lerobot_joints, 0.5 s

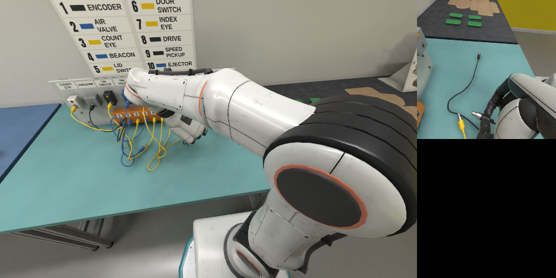R joints -37 -2 110 -57 101 134, 483 162 937, 43 11 -90, -36 -89 -28, 0, tips 26 51 154, 26 80 156, 9 64 89, -15 61 79, -31 59 72. Torso joints 346. Base. Head -8 49. Camera 18 146 1410, 65 -9 -75, -14 -99 0
{"j1.pos": -37.4, "j2.pos": -1.8, "j3.pos": 109.7, "j4.pos": -57.1, "j5.pos": 100.7, "j6.pos": 133.6, "grip.pos": 0, "thumb_x.pos": 25.5, "thumb_y.pos": 50.6, "thumb_z.pos": 154.3, "index_x.pos": 25.9, "index_y.pos": 79.6, "index_z.pos": 156.5, "middle_x.pos": 9.3, "middle_y.pos": 64.0, "middle_z.pos": 88.8, "ring_x.pos": -14.7, "ring_y.pos": 61.1, "ring_z.pos": 79.1, "little_x.pos": -31.3, "little_y.pos": 59.3, "little_z.pos": 72.1, "t1.pos": 346.3, "forward.pos": 0.0, "left.pos": 0.0, "turn_left.pos": 0.0, "pan.pos": -7.8, "tilt.pos": 48.6}

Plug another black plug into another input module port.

{"j1.pos": -35.3, "j2.pos": 6.4, "j3.pos": 106.2, "j4.pos": -52.0, "j5.pos": 82.8, "j6.pos": 126.5, "grip.pos": 0, "thumb_x.pos": 26.4, "thumb_y.pos": 59.7, "thumb_z.pos": 150.3, "index_x.pos": 27.4, "index_y.pos": 71.2, "index_z.pos": 152.4, "middle_x.pos": 9.3, "middle_y.pos": 64.1, "middle_z.pos": 88.8, "ring_x.pos": -14.1, "ring_y.pos": 61.7, "ring_z.pos": 79.3, "little_x.pos": -30.6, "little_y.pos": 59.3, "little_z.pos": 72.3, "t1.pos": 346.4, "forward.pos": 0.1, "left.pos": 0.0, "turn_left.pos": 0.0, "pan.pos": -7.6, "tilt.pos": 48.6}
